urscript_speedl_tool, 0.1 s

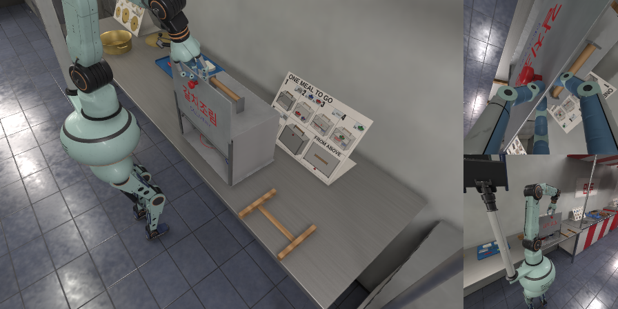R -116 525 837, 19 97 15, 79 -25 56, 19, tips 0 -2 145, 20 13 149, -22 14 150. Base. Camera 938, 1 73 68, 100 -1 0

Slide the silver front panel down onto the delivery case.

speedl(in_tool([-0.004, -0.002, 0.026, 0.00, 0.00, 0.00]), a=5)
rq_move(220)
set_thumb([0.000, 0.000, 0.000])
set_index([0.000, 0.000, 0.000])
set_middle([0.000, 0.000, 0.000])
set_base([0.000, 0.000, 0.00])
